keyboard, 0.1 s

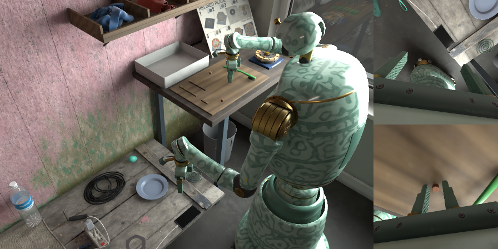R 223 899 1396, 1 100 0, 3 0 100, 27. L -23 1116 896, 0 100 0, 16 0 99, 110. Base. Camera 1746, 0 66 75, 100 0 0

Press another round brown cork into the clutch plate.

R> a1 f1 l1 x20
